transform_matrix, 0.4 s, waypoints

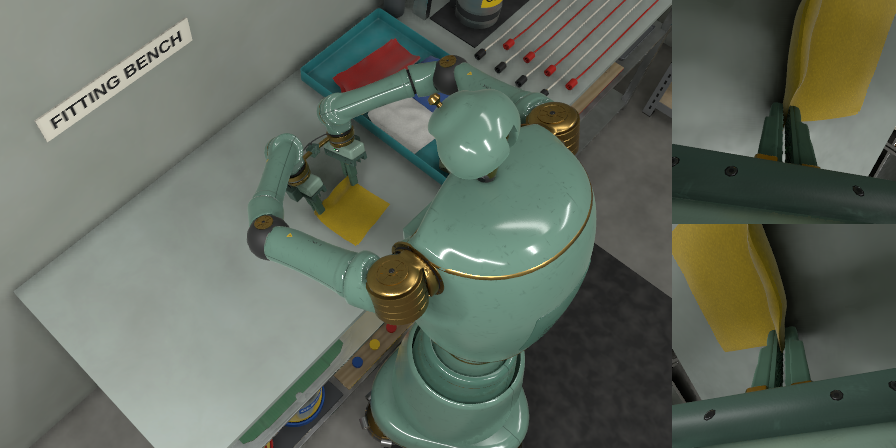R 499 -64 784, -41 12 -90, 91 -1 -41, 5. L 502 59 784, -41 -12 -91, -91 1 41, 5. Base. Camera -161 704 2330, 34 -36 -87, -72 -69 1
right matrix: 0.060 0.911 -0.408 0.499 0.993 -0.011 0.121 -0.064 0.106 -0.412 -0.905 0.784; gripper: 0.005
left matrix: 0.040 -0.912 -0.407 0.502 -0.993 0.009 -0.117 0.059 0.110 0.409 -0.906 0.784; gripper: 0.005
base: 0.000 0.000 0.000

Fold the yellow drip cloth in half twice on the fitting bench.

right matrix: 0.046 0.958 -0.283 0.510 0.992 -0.011 0.125 -0.065 0.116 -0.287 -0.951 0.785; gripper: 0.038
left matrix: 0.025 -0.959 -0.282 0.511 -0.993 0.009 -0.119 0.059 0.116 0.283 -0.952 0.785; gripper: 0.036
